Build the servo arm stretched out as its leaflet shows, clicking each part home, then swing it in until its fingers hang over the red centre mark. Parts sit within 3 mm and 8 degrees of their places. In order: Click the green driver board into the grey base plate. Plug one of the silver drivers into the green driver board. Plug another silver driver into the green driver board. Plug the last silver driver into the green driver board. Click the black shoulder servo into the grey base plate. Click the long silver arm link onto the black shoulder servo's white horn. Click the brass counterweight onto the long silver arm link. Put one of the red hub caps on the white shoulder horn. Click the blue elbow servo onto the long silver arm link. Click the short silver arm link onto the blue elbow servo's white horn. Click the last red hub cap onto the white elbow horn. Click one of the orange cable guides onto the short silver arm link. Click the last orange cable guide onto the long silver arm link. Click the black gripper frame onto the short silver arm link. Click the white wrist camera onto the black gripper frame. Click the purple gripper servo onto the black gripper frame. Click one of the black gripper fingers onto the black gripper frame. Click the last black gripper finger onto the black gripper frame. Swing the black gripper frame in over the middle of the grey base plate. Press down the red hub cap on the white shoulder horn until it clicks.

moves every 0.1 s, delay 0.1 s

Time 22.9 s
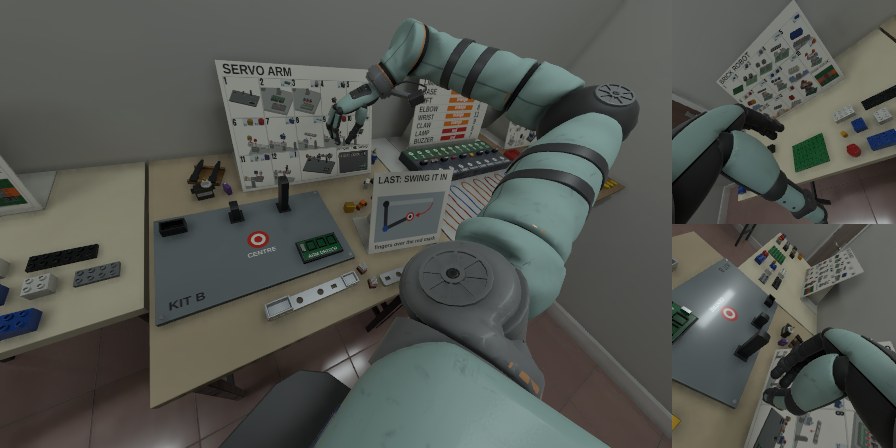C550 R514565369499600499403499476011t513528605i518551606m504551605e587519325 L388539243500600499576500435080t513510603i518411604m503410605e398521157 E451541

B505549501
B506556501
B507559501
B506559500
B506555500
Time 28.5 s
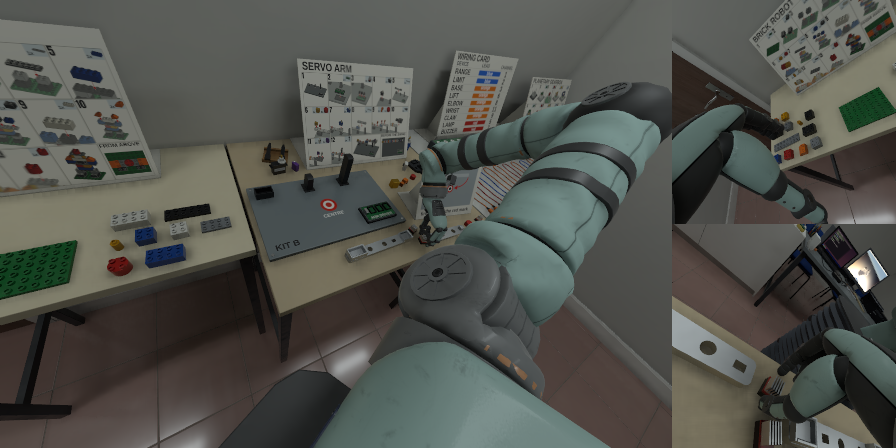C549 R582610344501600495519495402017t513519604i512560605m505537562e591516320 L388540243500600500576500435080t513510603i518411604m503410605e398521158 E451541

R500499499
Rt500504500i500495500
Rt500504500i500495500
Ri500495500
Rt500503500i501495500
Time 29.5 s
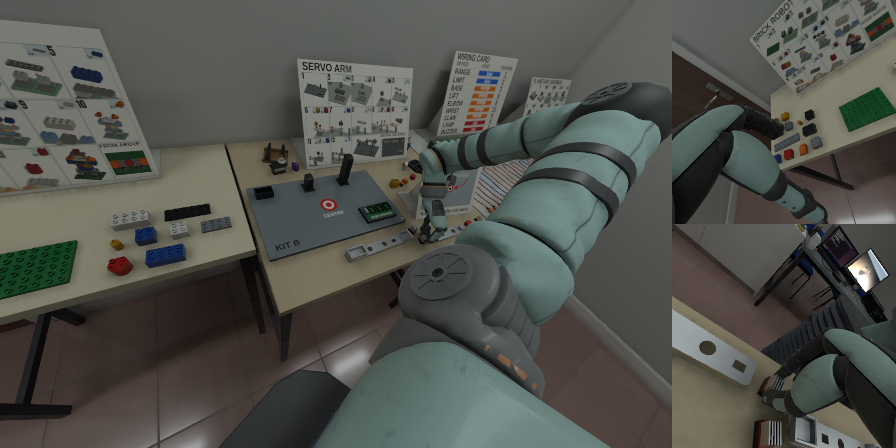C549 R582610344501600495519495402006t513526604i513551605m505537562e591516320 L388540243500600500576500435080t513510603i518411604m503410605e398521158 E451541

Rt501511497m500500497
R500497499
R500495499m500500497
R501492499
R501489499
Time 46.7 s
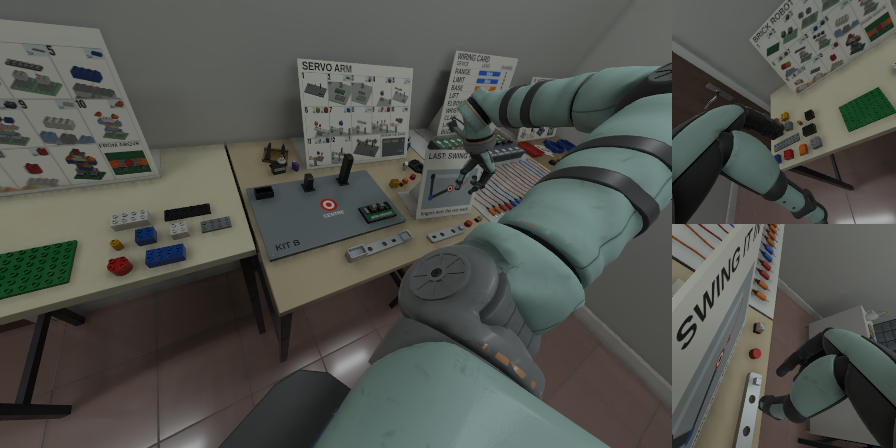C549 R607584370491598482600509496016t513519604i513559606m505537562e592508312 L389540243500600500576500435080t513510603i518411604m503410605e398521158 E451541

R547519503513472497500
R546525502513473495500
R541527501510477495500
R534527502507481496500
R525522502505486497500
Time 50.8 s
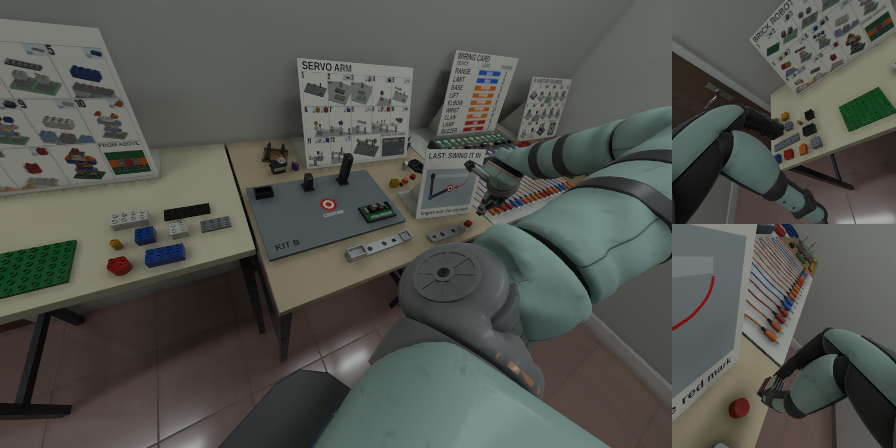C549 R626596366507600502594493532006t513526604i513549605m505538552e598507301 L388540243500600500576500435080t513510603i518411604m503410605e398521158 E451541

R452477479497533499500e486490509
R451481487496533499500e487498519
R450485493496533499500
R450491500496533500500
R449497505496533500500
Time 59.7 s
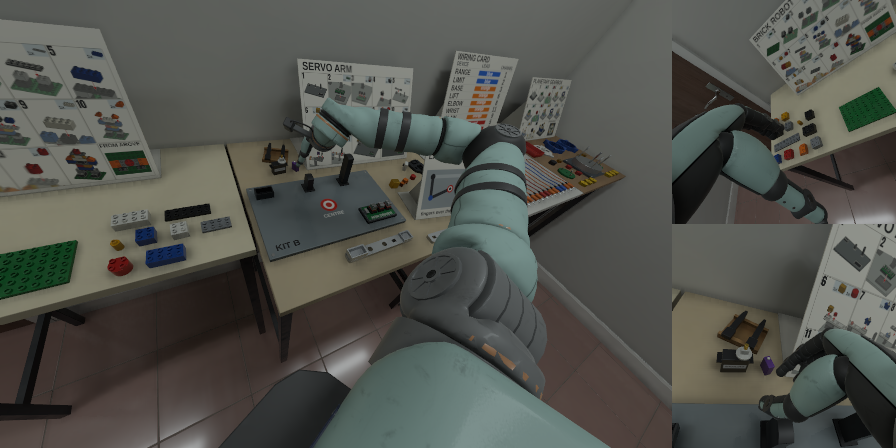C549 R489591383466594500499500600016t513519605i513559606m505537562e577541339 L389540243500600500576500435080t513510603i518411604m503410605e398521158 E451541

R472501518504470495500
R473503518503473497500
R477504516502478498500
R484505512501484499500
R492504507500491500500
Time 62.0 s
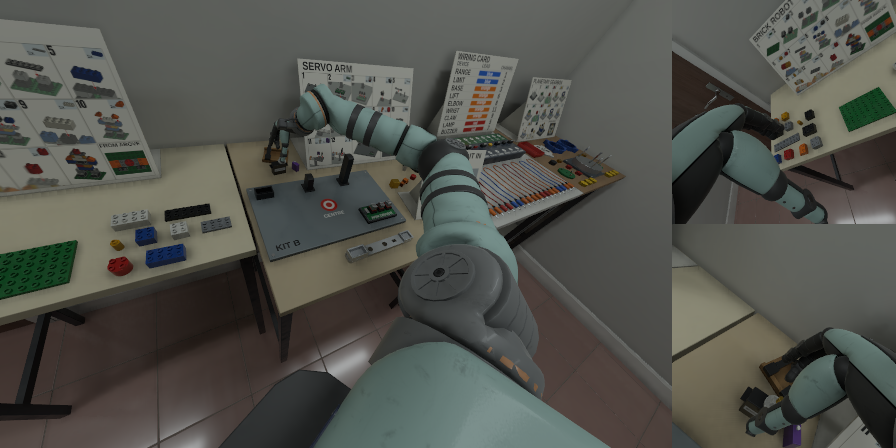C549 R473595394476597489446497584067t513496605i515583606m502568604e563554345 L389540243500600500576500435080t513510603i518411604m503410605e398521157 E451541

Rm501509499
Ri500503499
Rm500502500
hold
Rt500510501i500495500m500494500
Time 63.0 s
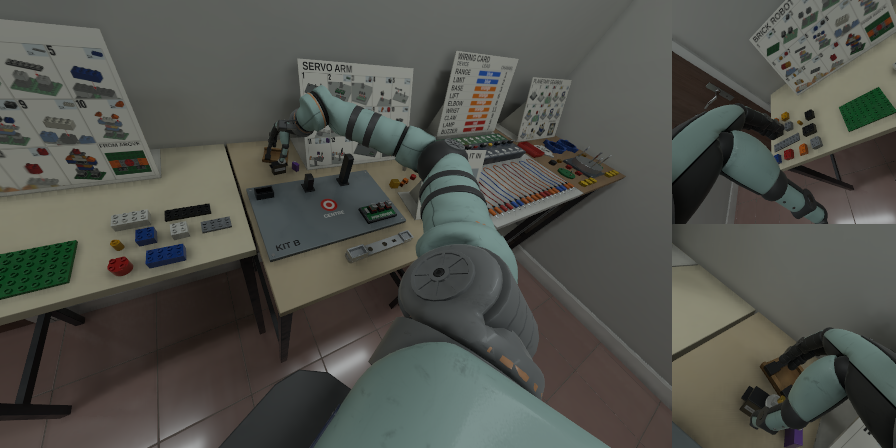C549 R473596394476597489446497584057t513506605i518575606m504576605e563554345 L389540243500600500576500435080t513510603i518411604m503410605e398521157 E451541

R500501499t500505500i500490500m500495500
R501502499i500496500m500495500
R501503499t500499500m500499500
R500504499t500505499i500497499m500496499
R500509499t500501500i500498500m500499500
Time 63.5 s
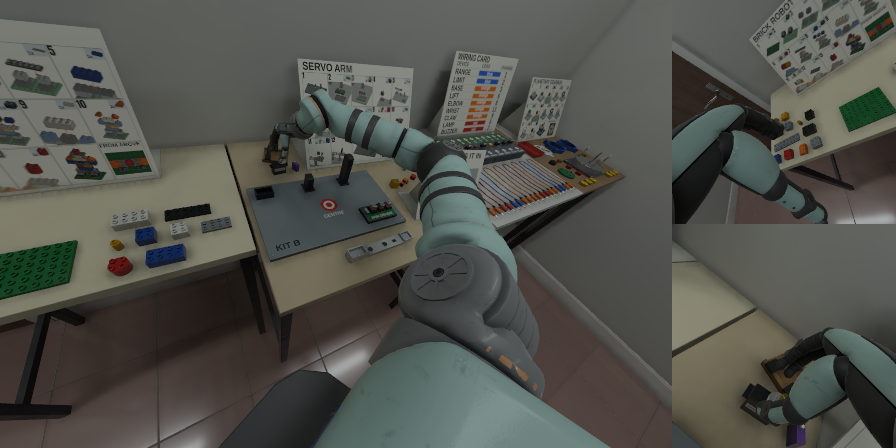C549 R473598394476597489446497584039t513514605i517566606m504565605e563555345 L389540243500600500576500435080t513510603i518411604m503410605e398521157 E451541

R500516499t500506499i500495499m500498499
R501517499t500499500i501500500m500500501
R501513499i500501500
R500507499
Rm500500499
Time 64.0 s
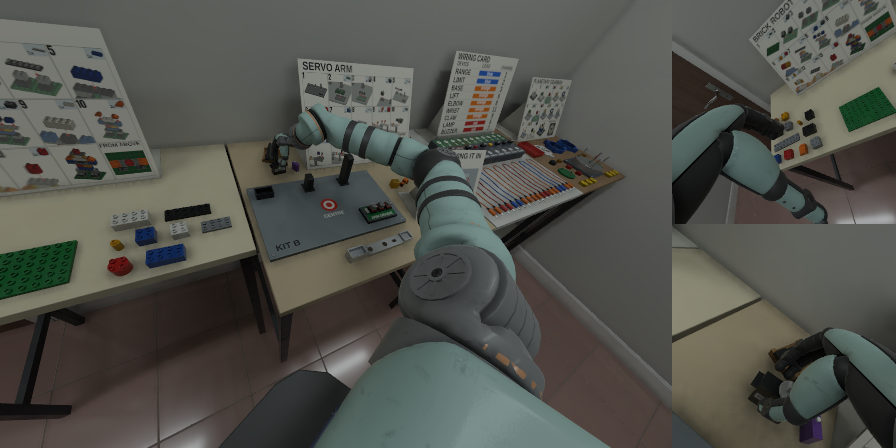C549 R473606394476596489446497584035t513516604i518563605m504564606e562559344 L389540243500600500576500435080t513510603i518411604m503410605e398521157 E451541

R501499499m500500499
Rt500502500i500498500m500496499
Rt500505500i500495500m500495500
hold
Rt500504500i500495500m500496500
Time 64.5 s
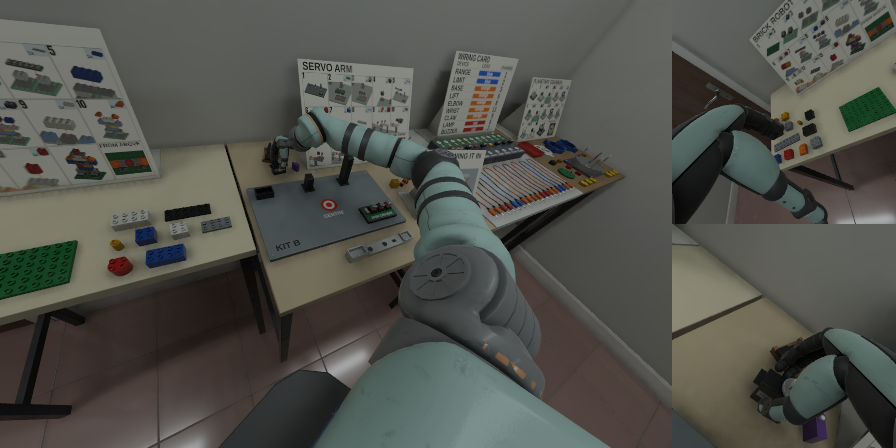C549 R473607394476596489446497584030t513518604i517560605m504560605e562559344 L389540243500600500576500435080t513510603i518411604m503410605e398521157 E451541

Rt500503500i500496500m500496500
Rt500503500i500496500m500496500
Rt500503500i500495500m500496500
Rt500504500i500495500m500496500
Rt500504500i500495500m500496500
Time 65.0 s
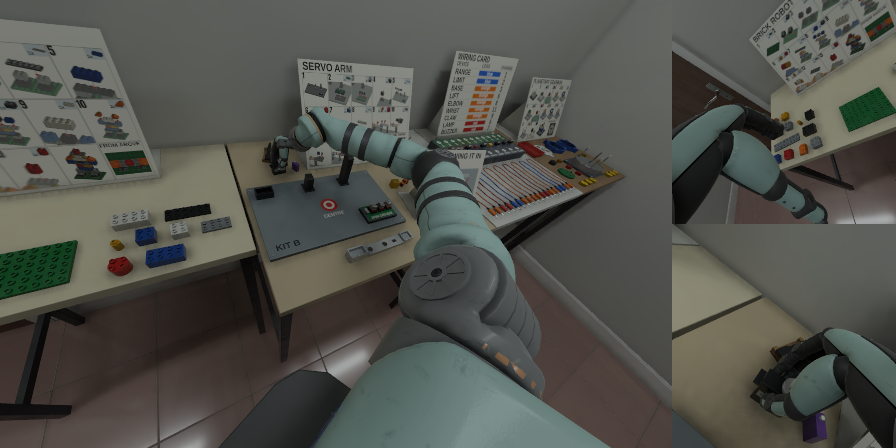C549 R473607394476597489446497584019t513522604i517554605m504554605e562559344 L389540243500600500576500435080t513510603i518411604m503410605e398521157 E451541

Rt500499500i500499500m499500500
Rt500507498i500496498m500499499
Rt501514496i500492497m500496498
Rt502519494i500489496m500494498
hold
Ri499488496m500494498
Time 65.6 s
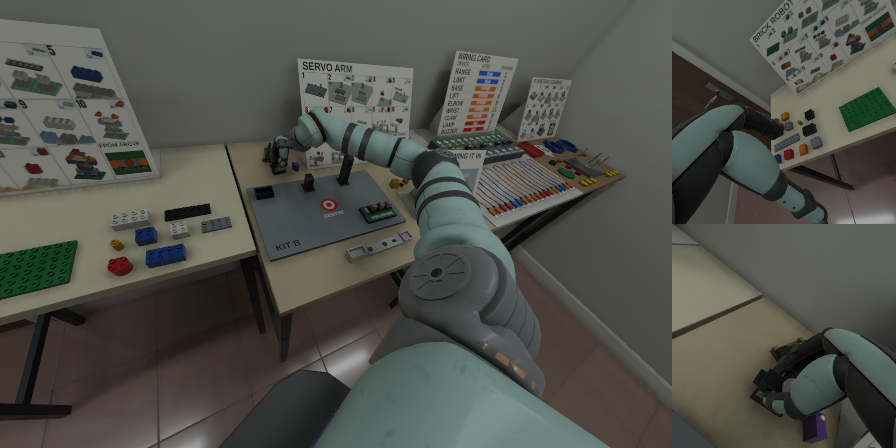C549 R473607394476597489446497584015t513525604i518552605m503553605e562559344 L389540243500600500576500435080t513510603i518411604m503410605e398521157 E451541

R501495499
R500493499
R500490499
R501488498
R501488498
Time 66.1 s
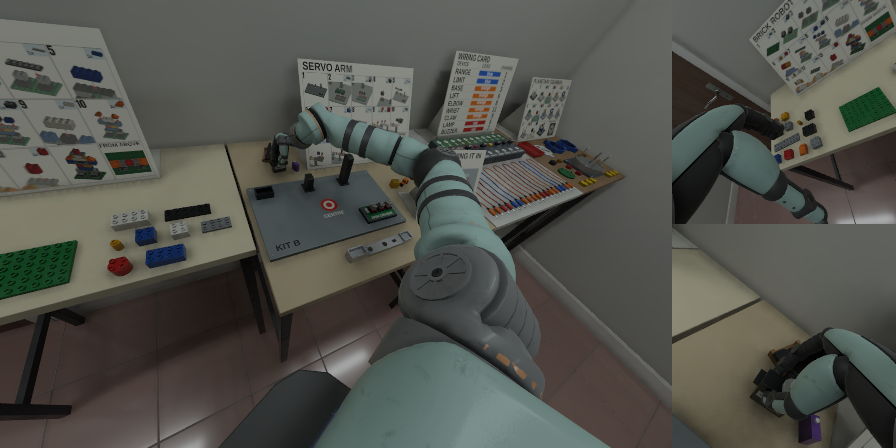C549 R473604394476597489446497584015t513524604i518552605m503552605e562558344 L389540243500600500576500435080t513510603i518411604m503410605e398521157 E451541

R500489499
hold
hold
hold
R499491484497501500500
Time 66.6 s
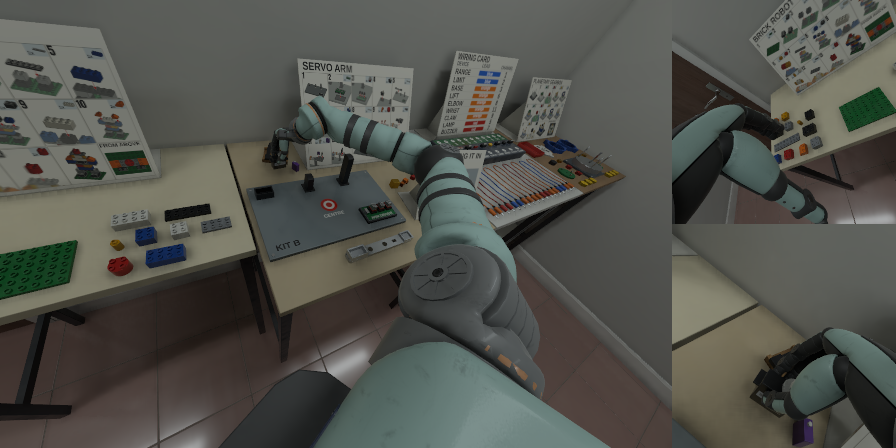C549 R473601394476597489446497584015t513524604i518552605m503552605e562557344 L389540243500600500576500435080t513510603i518411604m503410605e398521157 E451541

R496483467495502500500
R494478454492504500500
R493477447489505500500
R493485450490504500500
R494495459493503501500
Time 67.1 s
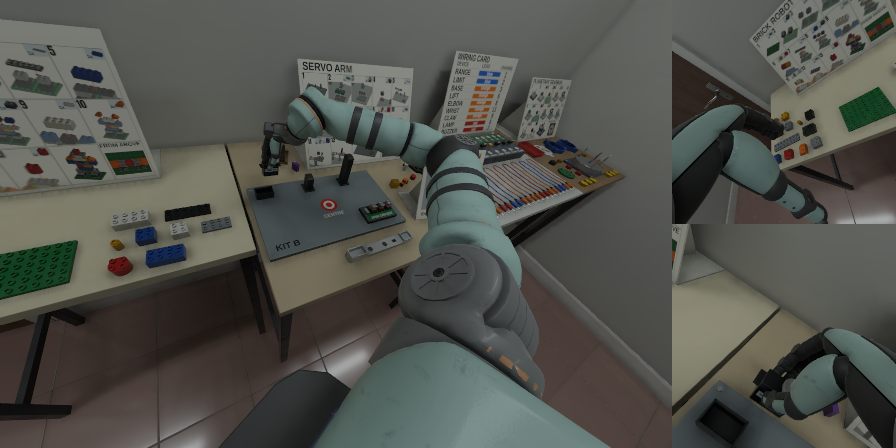C549 R470593373475594478452508587015t513524604i518552605m503552605e566551344 L389540243500600500576500435080t513510603i518411604m503410605e398521158 E451541

R497505477495501501500
R500512491497500500500
R501508498
R501501499
hold
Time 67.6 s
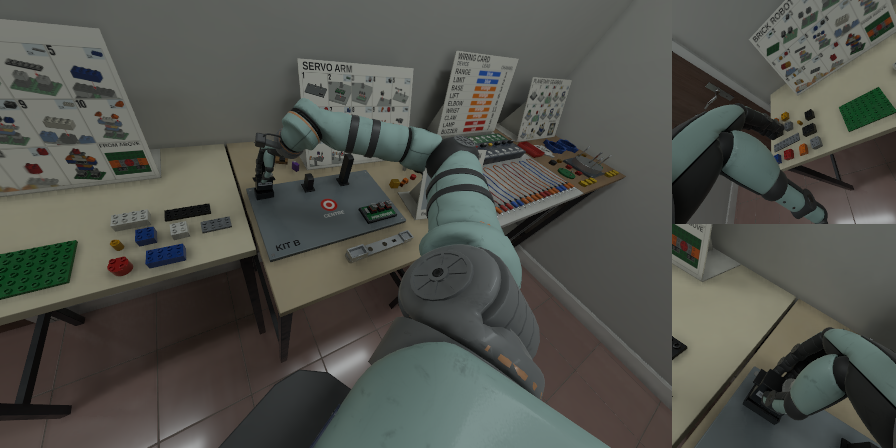C549 R469596364474593473454513588015t513524604i518552605m503552605e566551344 L389540243500600500576500435080t513510603i518411604m503410605e398521157 E451541

hold
R500500500501500500500
R499502501502501500500
R499502500
R500502499
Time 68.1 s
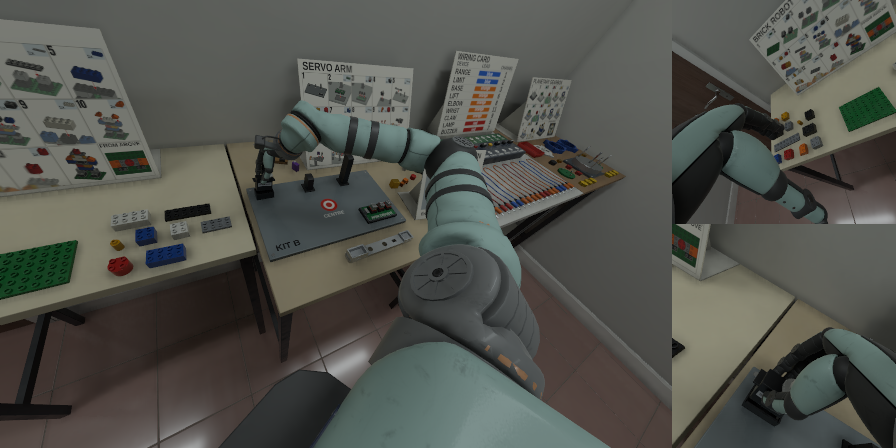C549 R469597365474593474454511588015t513524604i518552605m503552605e566552344 L389540243500600500576500435080t513510603i518411604m503410605e398521158 E451541

R501502499
hold
R501499501
R502499502501500500500
R502500500504500499500
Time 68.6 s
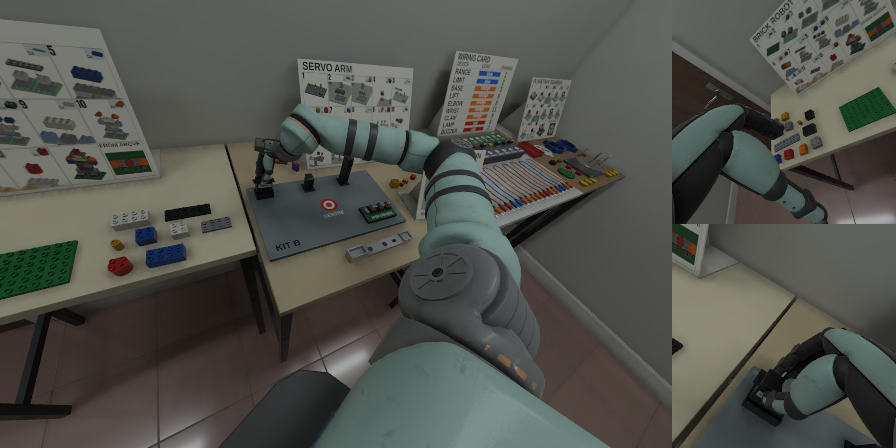C549 R469598365474593475454511588015t513524604i518552605m503552605e566553344 L389540243500600500576500435080t513510603i518411604m503410605e398521158 E451541

R501500497507500499500
R499501495509501499500
R499502494510501499500
R500501494508500499500
R500500496506500499500
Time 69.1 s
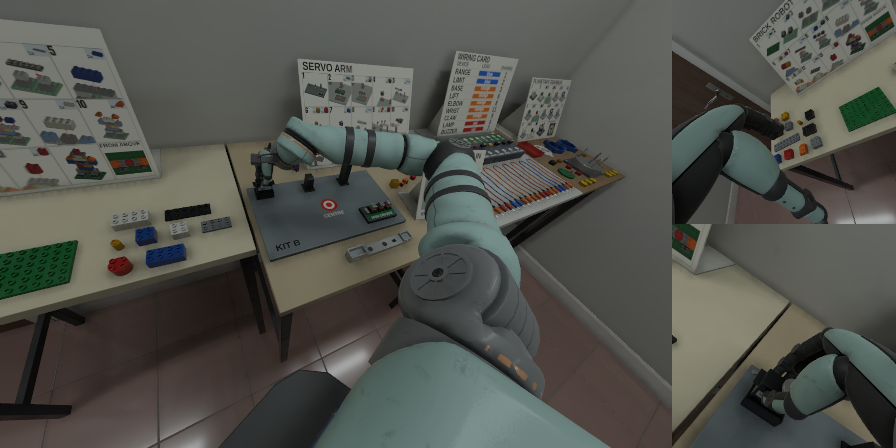C549 R469600364476596489455499589015t513524604i518552605m503552605e565553344 L389540243500600500576500435080t513510603i518411604m503410605e398521158 E451541

R500500497
Rt500518494m501494497
hold
hold
R501500499
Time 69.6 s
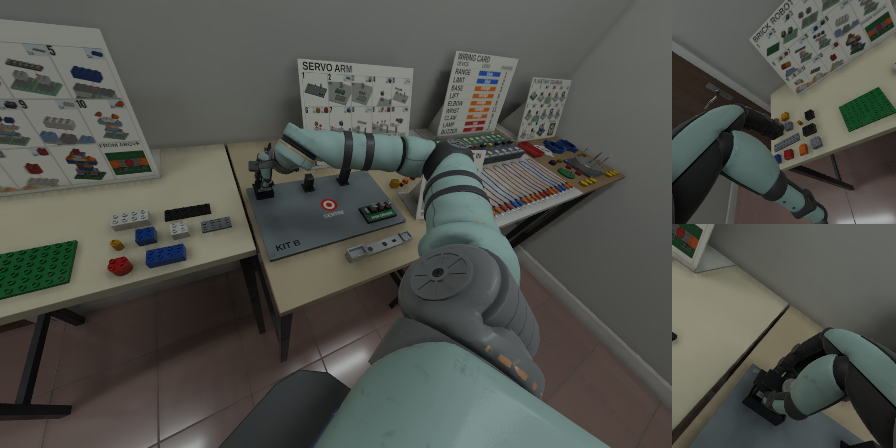C549 R469601363476597493455496589015t512524604i518552605m504552605e565553344 L389540243500600500576500435080t513510603i518411604m503410605e398521158 E451541

R501502499499500501500
R501503499
R501503499499500500500
R501503499
R501503499
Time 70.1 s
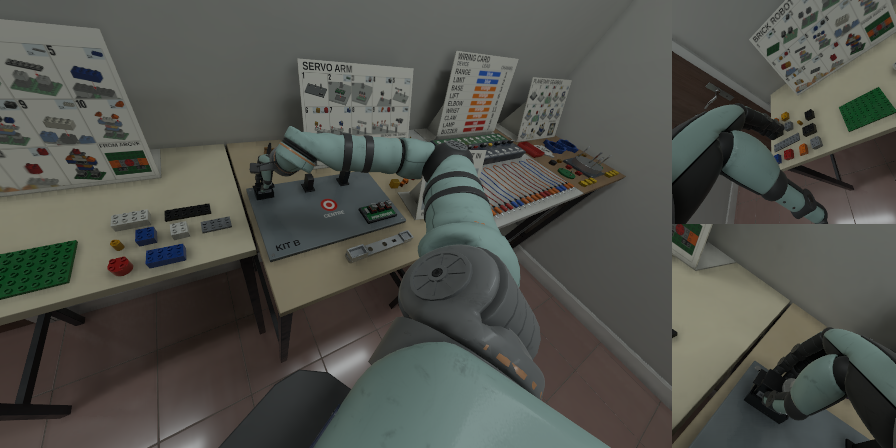C549 R469603363476597491455497589015t512525604i518552605m504552605e565554344 L389540243500600500576500435080t513510603i518411604m503410605e398521157 E451541

R501504499
R501505499
R500505499
hold
R501501499t502517494m500494498
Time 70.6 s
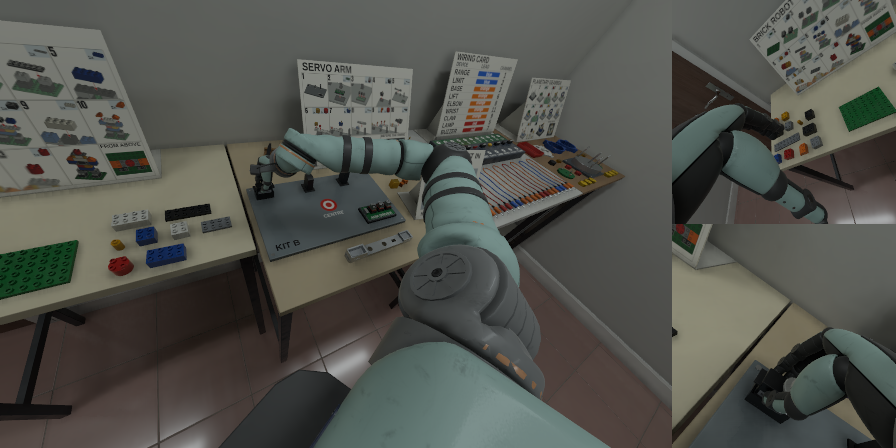C549 R468603364475597491455496589015t512525604i518552605m504552604e565555345 L388540243500600500576500435080t513510603i518411604m503410605e398521158 E451541

R501498499
R500496499
R501495499
R501495499
hold
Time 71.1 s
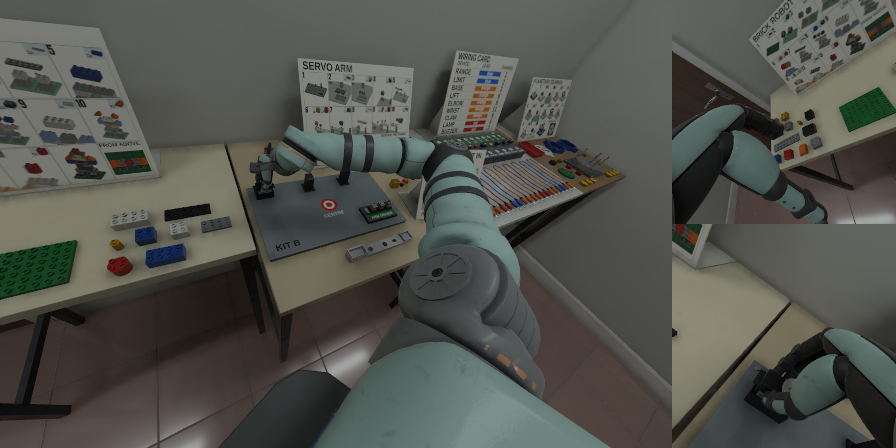C549 R469602363476597491455497589015t512524604i518552605m503552605e565554344 L389540243500600500576500435080t513510603i518411604m503410605e399521157 E451541

hold
Rt501509498i500494498m500497499
Rt501500500i500499500m500499500
Rt500499500i500501500m500501500
Rt500499500i500502500m500502500
Rt500499500i500502500m500503500
Rt500498500i500503500m500503500
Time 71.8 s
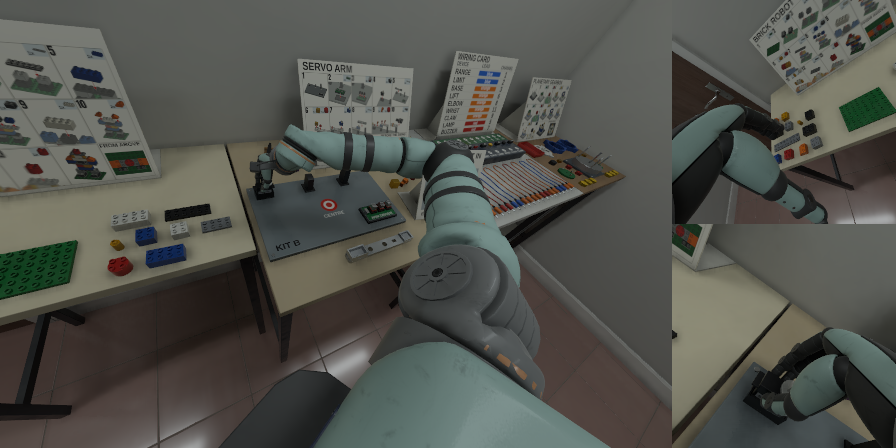C549 R469602363476597491455497589020t512522604i518554605m503554605e565554344 L389540243500600500576500435080t513510603i518411604m503410605e399521157 E451541

Rt500495500i500507500m500506500
Rt500496500i500506500
hold
hold
R501491498m500501500
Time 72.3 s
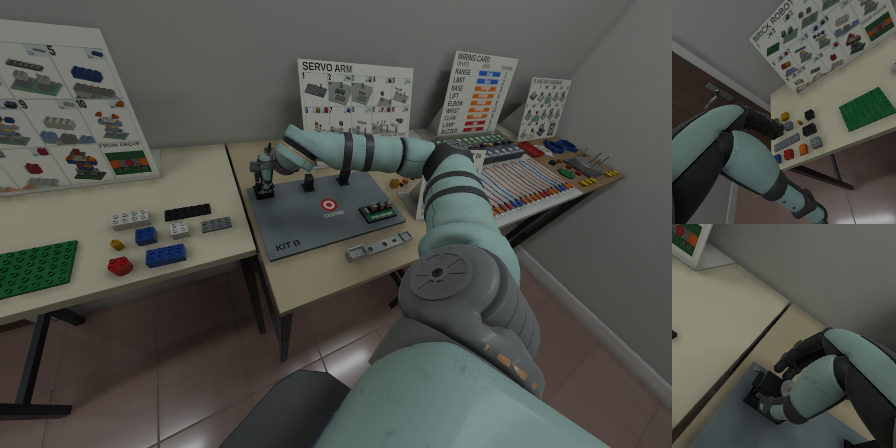C549 R469602364476597491455497589030t512518604i518561605m503560605e565554344 L389540243500600500576500435080t513510603i518411604m503410605e398521158 E451541

R501479499
R503467498501507500500
R506459496503518501500
R512459493505526501500t500495500i500505500m500505500
R520465489506530501500t500493500i500507500m500506500
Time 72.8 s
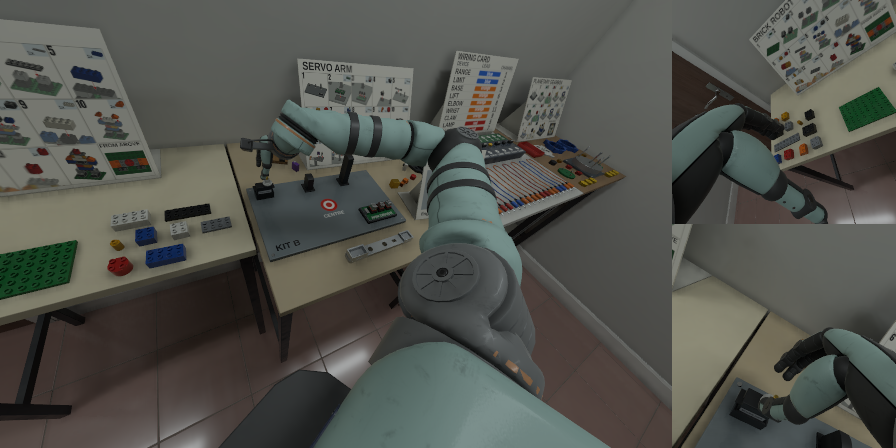C549 R471587363474596499472494596031t512518604i518561605m503561605e565548344 L389540243500600500576500435080t513510603i518411604m503410605e398521158 E451541

R523475488507528502500e493469500
R521486489506523503500e492457496
R520492491504520503500m500501500e491453493
R520494491503519503500e488454491
R523496491504522503500e486460492
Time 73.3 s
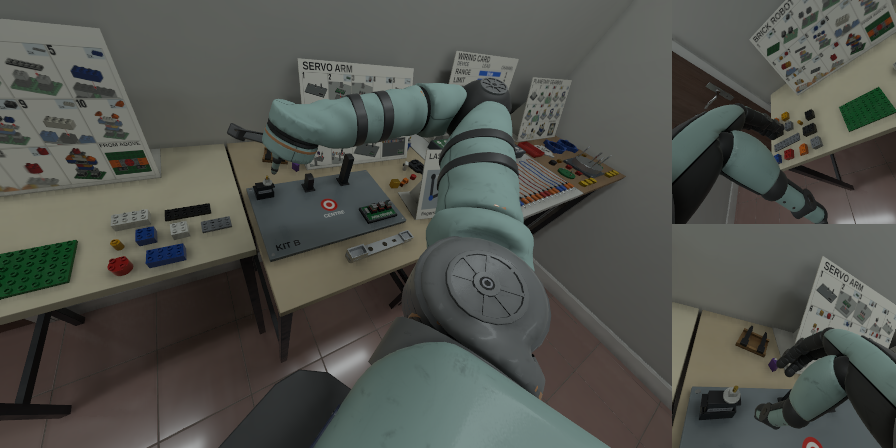C549 R482578358472594521518484597044t512511604i518568605m503567605e562528343 L389540243500600500576500435080t513510603i518411604m503410605e398521158 E451541

R526498490504525504500e483467493
R528500489503528506500e483478495
R530502488503530507500e486489499
R530505488501531508500e489498501
R529506488499531508500
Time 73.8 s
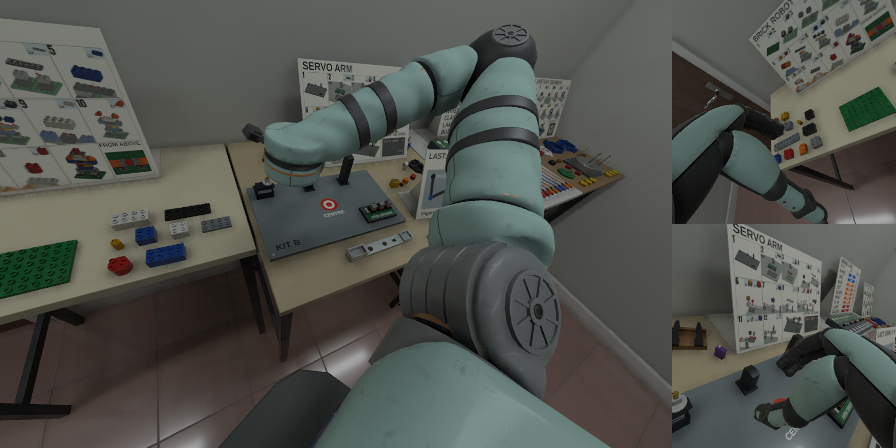C549 R497578353476589539565484574044t512511604i518568605m503567605e556514339 L389540243500600500576500435080t513510603i518411604m503410605e398521158 E451541

R528507488496531508500
R528508489494531508500
R528508490493531508500
R527508490491530507500
R527509490489529506500
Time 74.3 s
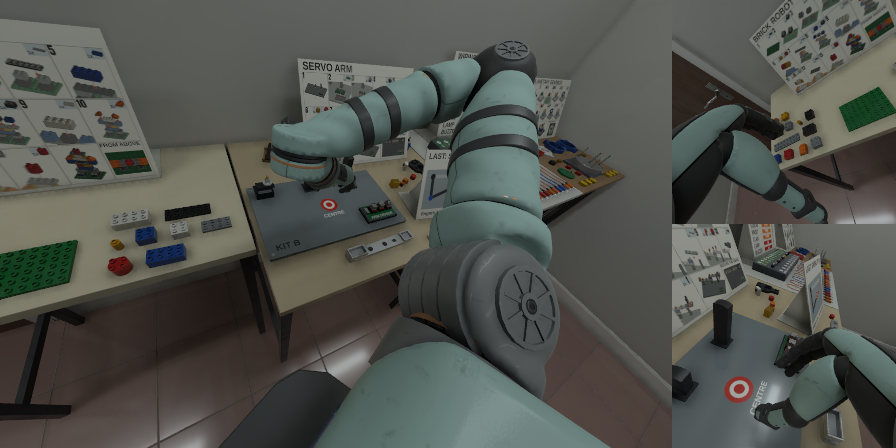C549 R513583348486590542597503526044t512511604i518568605m503567605e560517340 L389540243500600500576500435080t513510603i518411604m503410605e399521158 E451541

R527509491488529506500
R527510491487529505500
R527510491487529504500
R527511491487529503500
R528512490487529502500
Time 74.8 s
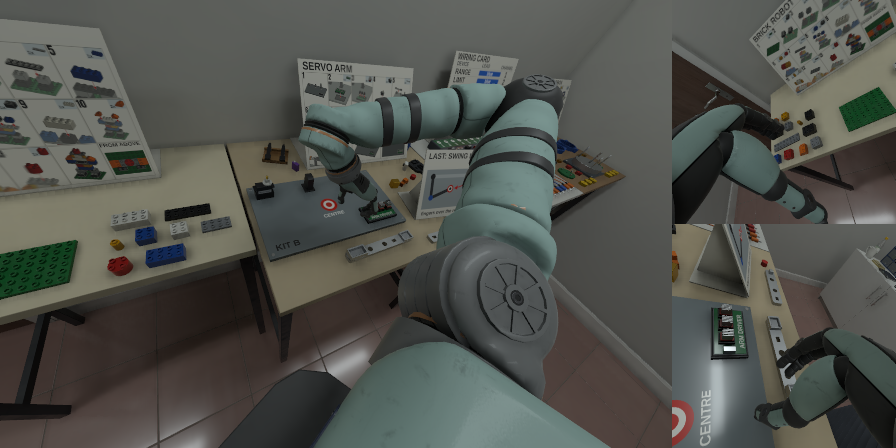C549 R528589343496597524594511469044t512511604i518568605m503567605e573523336 L389540243500600500576500435080t513510603i518411604m503410605e398521158 E451541

R529513490487529501500
R531515490488529501500
R531517489491528501500
R530518489493526501500
R524516491495520501500
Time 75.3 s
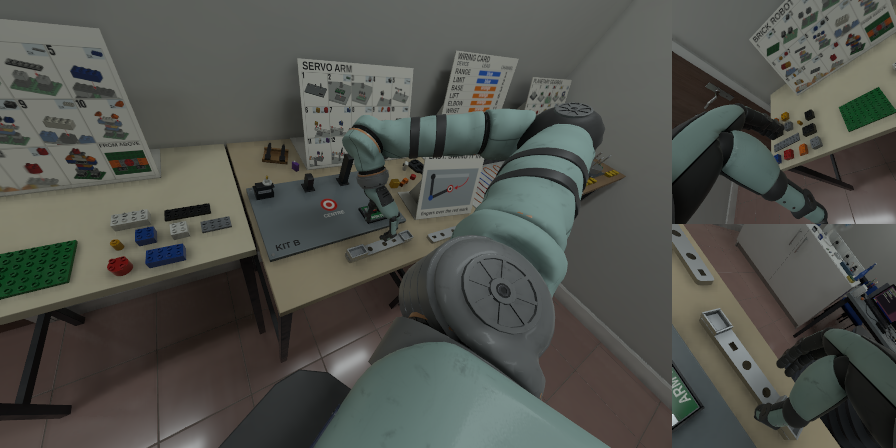C549 R544599337501600503562501422044t512511604i518568605m503567605e587527328 L389540243500600500576500435080t513510603i518411604m503410605e398521158 E451541

R516514493497514500500
R509509496498508500500e504504497
hold
hold
hold
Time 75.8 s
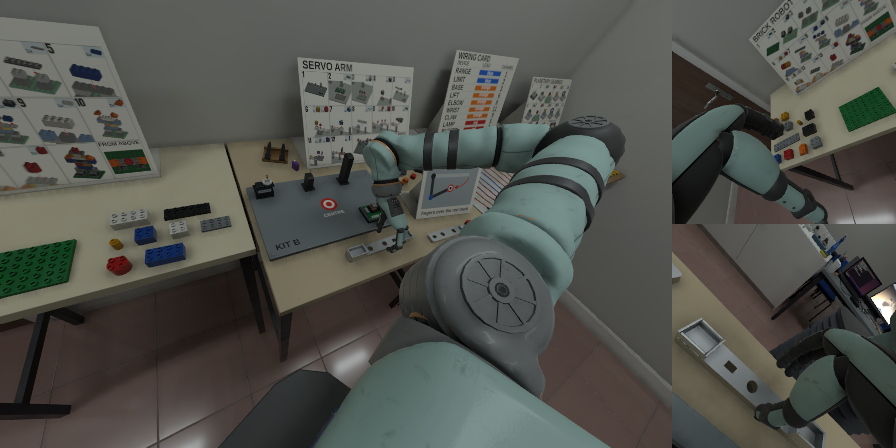C549 R551604334501600497547497412044t512511604i518568605m503567605e593528324 L389539243500600500576500435080t513510603i518411604m503410605e398521158 E451541

R500508499
R499518499
R499517499501500499500
R500511500
R501504499
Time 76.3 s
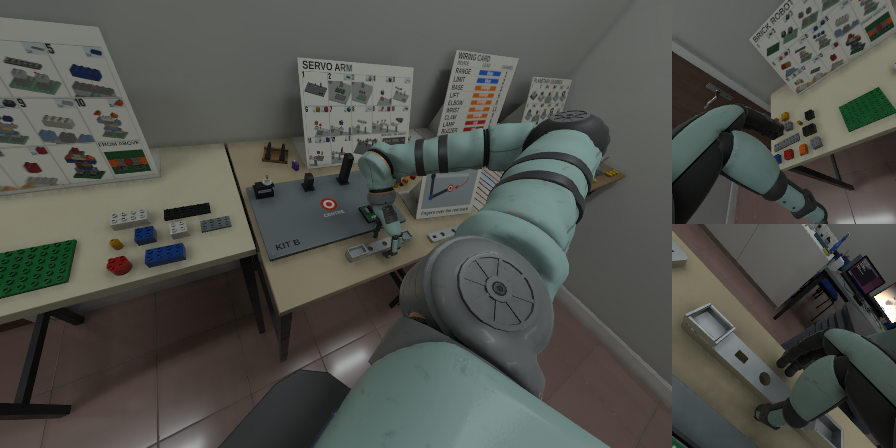C549 R550611334502600498547497412044t512511604i518568605m503567605e590528327 L389539243500600500576500435080t513510603i518411604m503410605e398521158 E451541

hold
Rt500505500i500495500m500495500
hold
Ri500495500m500495500
Rt501505500i500495500m500495500
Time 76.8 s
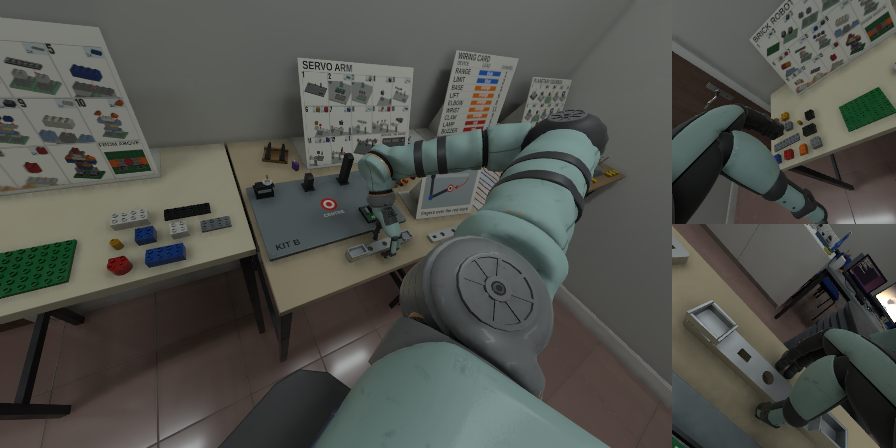C549 R550612335502600499547498412038t512513604i518564606m503563605e589528327 L389539243500600500576500435080t513510603i518411604m503410605e398521158 E451541

Ri500494500m500495500
Rt500505500i500494500m500495500
Rt500505500i500494500m500495500
Rt500505500i500494500m500495500
Rt500505500i500494500m500495500
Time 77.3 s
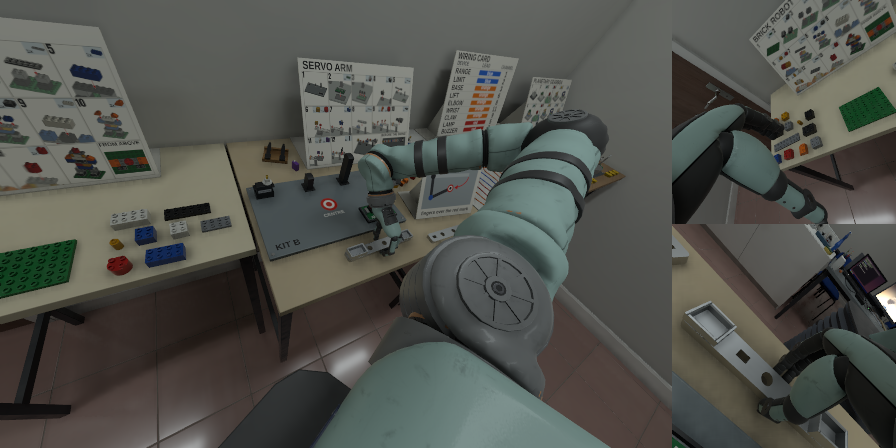C549 R550611335502600499547498412027t512517605i518556606m503556606e589528327 L389539243500600500576500435080t513510603i518411604m503410605e398521158 E451541

Rt500502499i500498499m500499499
Rt501509498i500495498m500498499
Rt501515497i499491497m500496498
Rt502519496i499489497m500495498
hold
Ri500488496m500494498
hold
Rt501518496
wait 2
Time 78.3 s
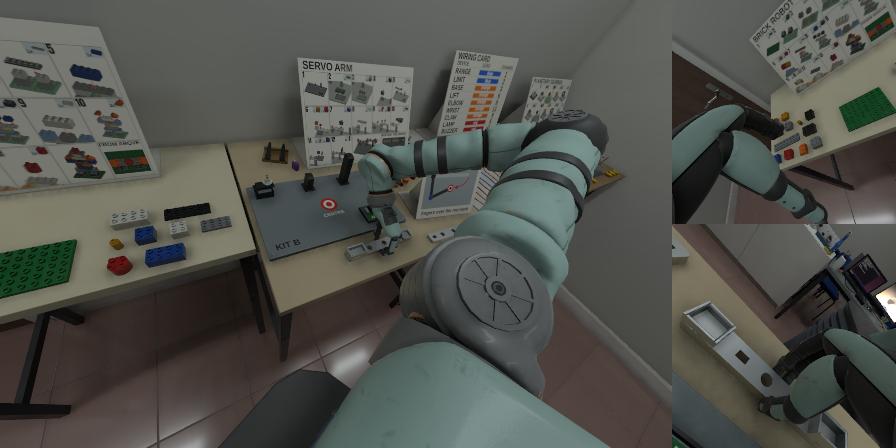C549 R550611335502600499547498412023t513518605i518553605m503554605e589528327 L389539243500600500576500435080t513510603i518411604m503410605e398521158 E451541

R500497499
R500494499
R500491499
R500488499
R501487499
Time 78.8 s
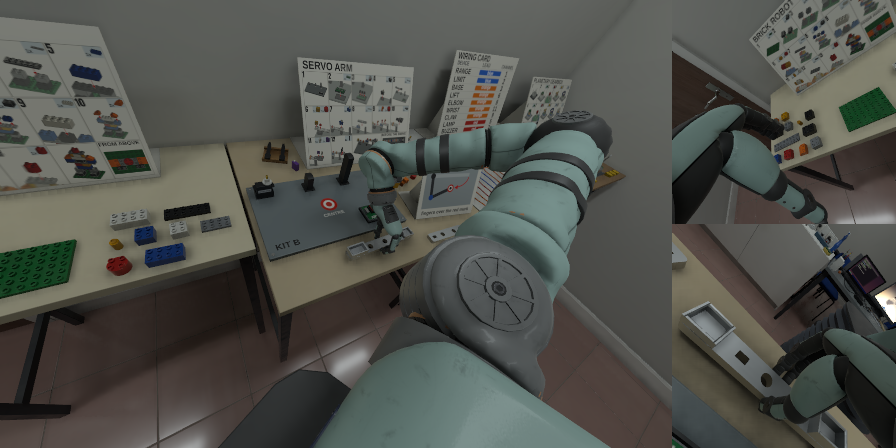C549 R550609334502600498547498412023t512518605i518553605m503554605e590528326 L389539243500600500576500435080t513510603i518411604m503410605e398521158 E451541

R501489499
R500493499
hold
hold
hold
R496488500500491500500
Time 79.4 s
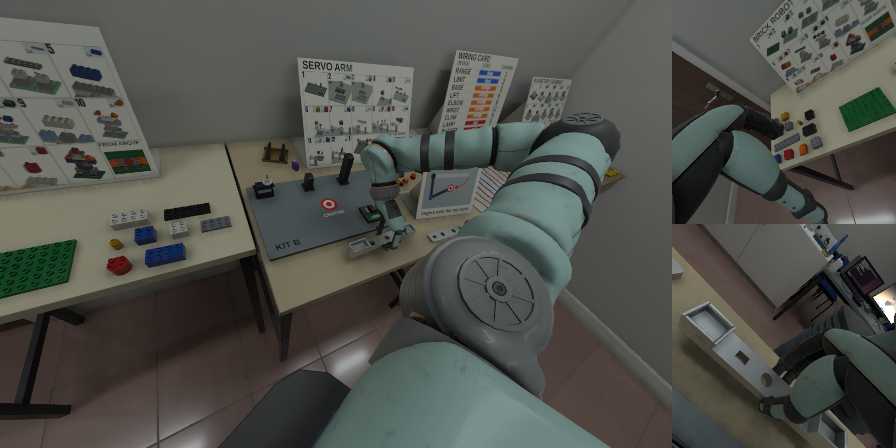C549 R550606334502600498547498412023t512518605i518553605m503554605e592528325 L389539243500600500576500435080t513510603i518411604m503410605e398521158 E451541

R490477502500481500500
R482476505500475500500
R475479507501470500500
R473483509501468500500
R473486510501468499500
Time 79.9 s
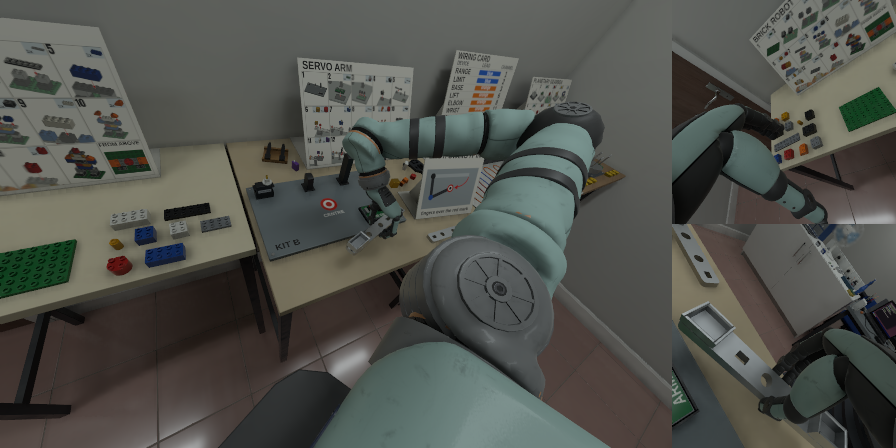C549 R543597337502600500576498435023t512518605i518553605m503554605e586526330 L389539243500600500576500435080t513510603i518411604m503410605e398521158 E451541

R475489510501468499500e471494517
R476490510501467500500
R477491510501467501500
R478493510501468500500
R478493511501468500500
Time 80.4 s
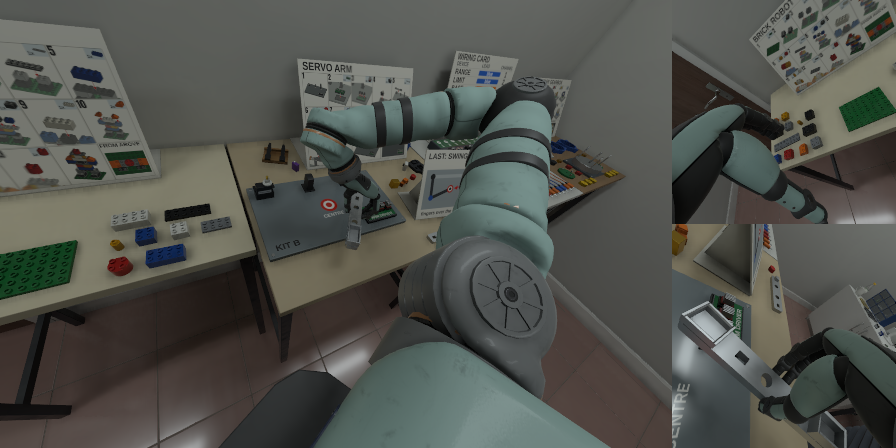C549 R528592343502600502600498493023t512518605i518553605m503554605e571524338 L389540243500600500576500435080t513510603i518411604m503410605e398521158 E451541

R478493511501468501500
R479494510501468501500
R480494511501468501500t503518495m501494498
R480494511501468501500
R479495512501468501500
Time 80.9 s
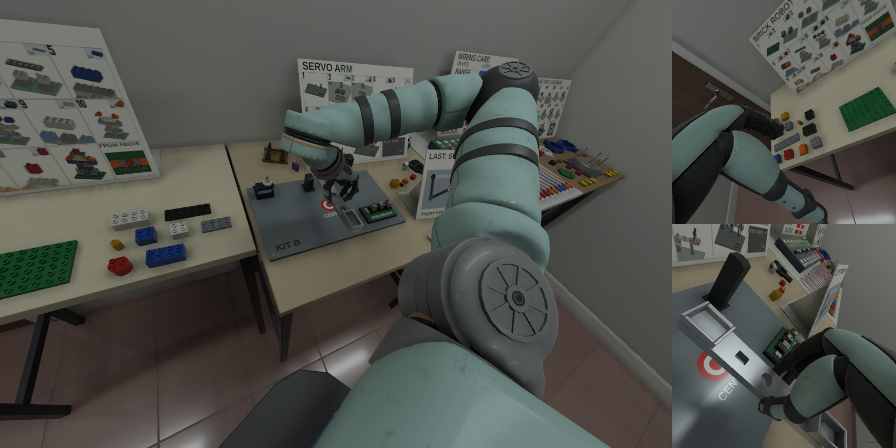C549 R516589349500600504585498552023t512518605i518553605m503554605e565522340 L389540243500600500576500435080t513510603i518411604m503410605e398521158 E451541

R479495513500468501500
R479495513500467501500
R479496514500467502500
R479496514500468502500
R478496515500468502500
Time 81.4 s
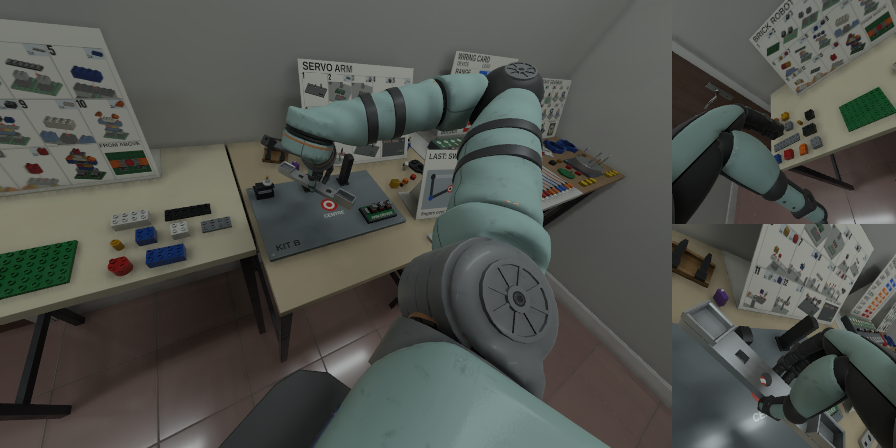C549 R503587357497600503538499593023t513518604i519553605m504554605e567522339 L389540243500600500576500435080t513510603i518411604m503410605e398521158 E451541

R476497516500468502500
R475498518500468502500e502500499
R474500519500469502500e500498500
R476502518500472502500
R480505515500478502500
